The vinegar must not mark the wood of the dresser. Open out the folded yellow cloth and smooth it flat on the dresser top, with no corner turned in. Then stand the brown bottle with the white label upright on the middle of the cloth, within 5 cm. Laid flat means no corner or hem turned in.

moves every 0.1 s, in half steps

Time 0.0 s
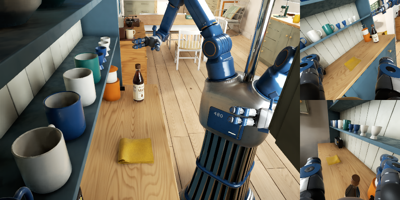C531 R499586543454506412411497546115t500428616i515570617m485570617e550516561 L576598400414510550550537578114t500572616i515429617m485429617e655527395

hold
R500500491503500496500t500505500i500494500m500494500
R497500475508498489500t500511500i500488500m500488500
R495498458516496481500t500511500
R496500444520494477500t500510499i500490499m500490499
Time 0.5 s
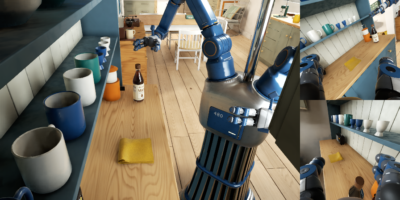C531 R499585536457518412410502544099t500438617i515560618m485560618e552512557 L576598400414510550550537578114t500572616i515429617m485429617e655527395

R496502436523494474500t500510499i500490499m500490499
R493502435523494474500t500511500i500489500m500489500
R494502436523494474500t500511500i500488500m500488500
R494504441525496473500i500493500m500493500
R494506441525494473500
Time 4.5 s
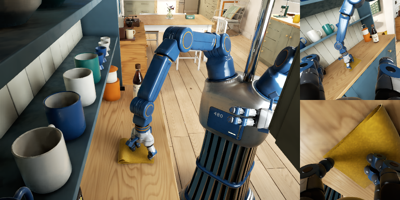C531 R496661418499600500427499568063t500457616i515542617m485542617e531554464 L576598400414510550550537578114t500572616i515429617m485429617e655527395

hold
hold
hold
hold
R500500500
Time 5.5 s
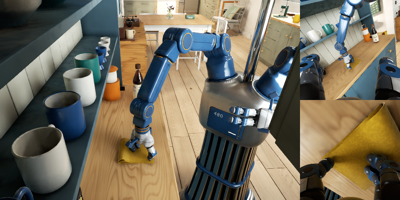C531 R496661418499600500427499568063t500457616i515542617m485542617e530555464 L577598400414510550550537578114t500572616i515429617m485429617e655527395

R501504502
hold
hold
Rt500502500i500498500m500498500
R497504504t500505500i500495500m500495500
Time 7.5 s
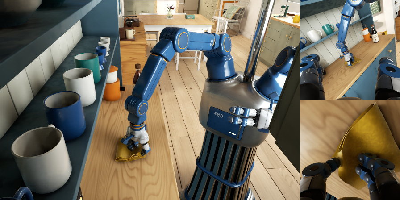C531 R491661423499600499427500568032t500469616i515524617m485523618e527555467 L577598400414510550550537578114t500572616i515429617m485429617e655527395

Ri500495500m500494500
Ri500495500m500494500
R499504503i500495500m500493499
Ri500495500m500493499
Ri500495500m500492502
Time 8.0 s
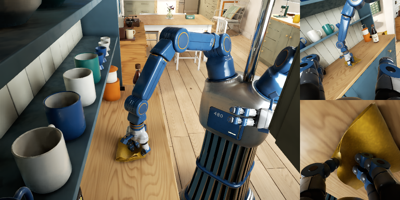C531 R490661423499600499427500568027t500467616i515518618m485516618e527555467 L577598400414510550550537578114t500572616i515429617m485429617e655527395

Ri500494500m500492502
R501504502i500493501m500491500
R501504502i500493502
Ri500492501m500495498
R503502501m500496498
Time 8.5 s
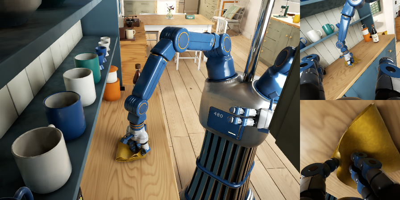C531 R490661423499600500427499568020t500467616i515510620m485509620e527555467 L576598400414510550550537578114t500572616i515429617m485429617e655527395

R503502501i500495499
Ri500496498
R500500500
Ri500498499
Rm500503502
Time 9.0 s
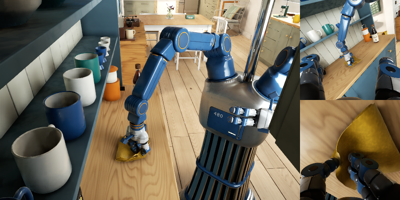C531 R490661423499600500427499568016t500467616i515506618m485507619e527555467 L576598400414510550550537578114t500572616i515429617m485429617e655527395

hold
Ri500502501
R501502502t500507498i500498499m500496498
Rt500513495i500492496m500490495
Rt500518492i500487492m500485491
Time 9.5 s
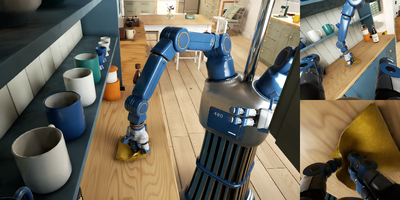C531 R491661423499600500427499568007t500474614i515504617m485505618e527555467 L576598400414510550550537578114t500572616i515429617m485429617e655527395

hold
Rt500513495i500489492m500488492
R500498500
hold
R500496500t500510496i499490493m500490493
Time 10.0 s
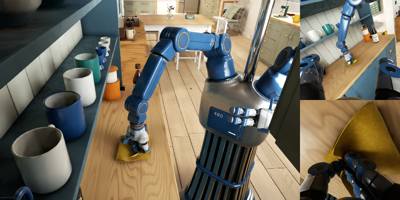C531 R491661423499600500427499568000t500481612i516499615m485499615e527555467 L576598400414510550550537578114t500572616i515429617m485429617e655527395

R500488500
R501476502t500510495
R504464503
R505456502
R504450500500496500500
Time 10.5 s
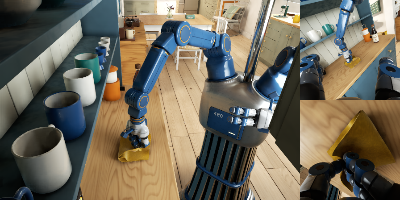C531 R491652423499600500427499568000t500482613i517497613m485499615e529549468 L576598400414510550550537578114t500572616i515429617m485429617e655527395

R504446503499488503500
R506434508496478506500
R509422514495470507500
R511418515495466507500
R511420515497466508500
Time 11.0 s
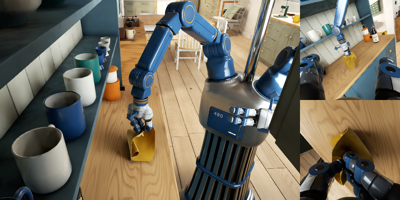C531 R493633427493600494412497548000t500482613i517497613m485499615e533533476 L576598400414510550550537578114t500572616i515429617m485429617e655527395

R512422512497466508500
R513422514495466509500
R511424519495466509500
R512426521497466508500
R515430522499466507500
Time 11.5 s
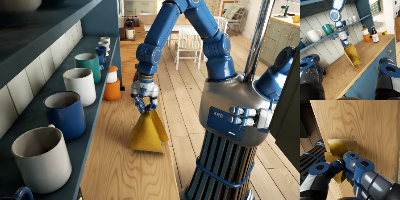C531 R497612432487598488402490517000t500482613i517496613m485499615e539518489 L576598400414510550550537578114t500572616i515429617m485429617e655527395

R517432521499466507500
R514436520502466508500m500490492
R511440523502466508500
R512444525503466507500
R511444528503468507500
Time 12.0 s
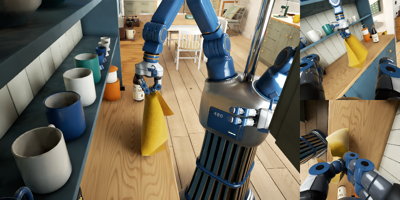C531 R500595438485598484403482484000t500482613i518496613m484499615e545508503 L576598400414510550550537578114t500572616i515429617m485429617e655527395

R511442528503466507500
R512440525503466507500
R511442523503466507500
R511442523502466508500
R510442526502466508500
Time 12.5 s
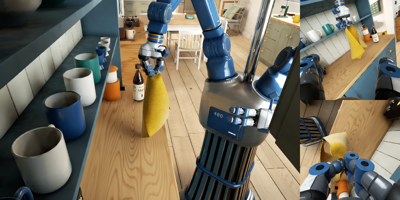C531 R503579446482597481415475453000t500482613i518496613m484499615e551503515 L576598400414510550550537578114t500572616i515429617m485429617e655527395

R510444526503466507500
R511444528503466507500
R510446526503468507500
R508456521503474507500
R504470513503482505500
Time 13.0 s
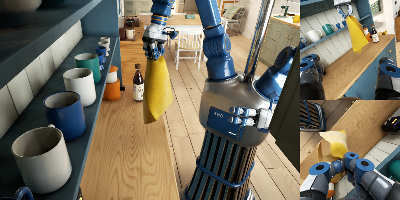C531 R506565453481596478434472430000t500482613i518496613m484499615e557500525 L576598400414510550550537578114t500572616i515429617m485429617e655527395

R503484507501492502500
hold
hold
hold
R500500500
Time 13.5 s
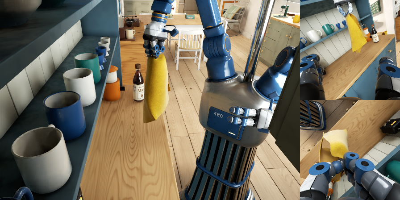C531 R506564453482596478436471429000t500482613i518496613m484499615e558500527 L576598400414510550550537578114t500572616i515429617m485429617e655527395

hold
hold
hold
hold
hold
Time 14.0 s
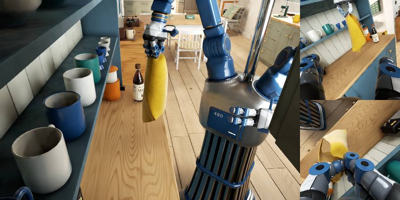C531 R506564453482596478436472429000t500482613i518496613m484499615e558500526 L576598400414510550550537578114t500572616i515429617m485429617e655527395

hold
hold
hold
hold
hold
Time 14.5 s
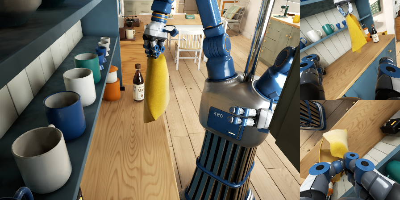C531 R506564453482596478436472429000t500482613i518496613m484499615e558500526 L576598400414510550550537578114t500572616i515429617m485429617e655527395

hold
hold
hold
hold
hold
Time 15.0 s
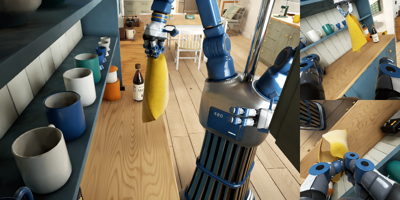C531 R506564453482596478436472429000t500482613i518496613m484499615e558500526 L576598400414510550550537578114t500572616i515429617m485429617e655527395

hold
hold
hold
hold
hold
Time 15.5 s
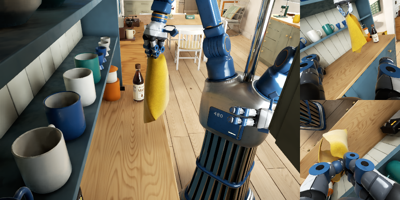C531 R506564453482596478436472429000t500482613i518496613m484499615e558500526 L576598400414510550550537578114t500572616i515429617m485429617e655527395

hold
hold
hold
hold
hold
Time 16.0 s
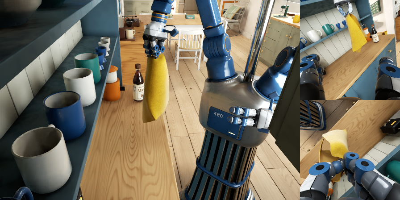C531 R506564453482596478436472429000t500482613i518496613m484499615e558500526 L576598400414510550550537578114t500572616i515429617m485429617e655527395

hold
hold
hold
hold
hold
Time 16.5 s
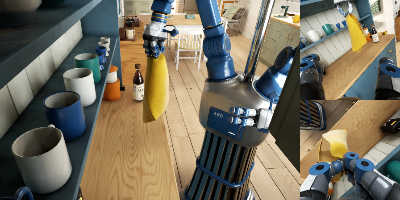C531 R506564453482596478436472429000t500482613i518496613m484499615e558500526 L576598400414510550550537578114t500572616i515429617m485429617e655527395

hold
hold
R500498500500508500500 L496504506503496501500t500499500i500502500m500502500
R499496498503516501500 L492510515507494501500t500492500i500508500m500508500
R499494494505526502500 L486514522510492502500t500488500i500512500m500512500
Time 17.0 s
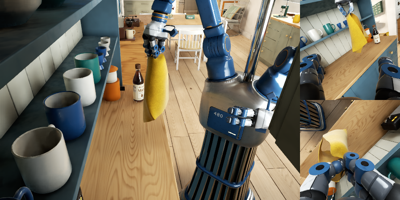C531 R506564453480596481430472434000t500482613i518496613m484499615e558500526 L575599402412507547547535581111t500568616i515434618m485434618e654528394

R500494491505532502500 L481518525510488502500t500489500i500511500m500511500
R498494492504534500500 L479520526512486501500t500489499i500511499m500511499
R498494492504534500500 L479522526512488503500t500489500i500511500m500511500
R499494494505534502500 L479522526512488503500t500489500i500511500m500511500
R501494493505534502500 L482522527512486501500t500489500i500512500m500512500
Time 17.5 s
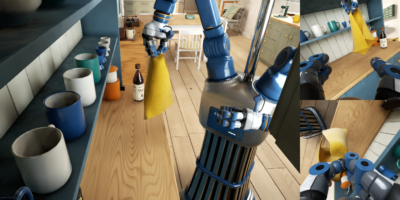C531 R506562450474596494413474459000t500482613i518496613m484499615e556501520 L569605409407501537536526590079t500552616i515450618m485450618e652535390

R500494491505534502500 L482522527512486501500t500489500i500512500m500512500
R498494492505534502500 L480524527512488503500t500489500i500512500m500512500
R497492493505534502500 L477524526512488503500t500488500i500512500m500512500
R498494492505534502500 L479524526512488503500t500498500i500502500m500502500
R499494494505534502500 L482522527512488501500t500492498i500507498m500507498
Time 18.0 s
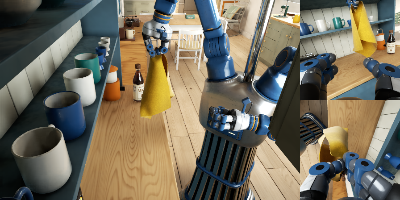C531 R505561447473596507404474488000t500482613i518496613m484499615e554502512 L563612416403495525524515596054t500539616i515463618m485463618e647547384

R499494494505534502500 L482520527512486501500t500496500i500504500m500504500
R499496494505534502500 L480520527512486503500t500493499i500505499m500505499
R501496493505534502500 L480522527512488503500t500499500i500501500m500501500
R500494491505534502500 L479524526512488501500t500496499i500503499m500503499
R500494491505532502500 L481524525510488502500t500501500i500500501m500500501
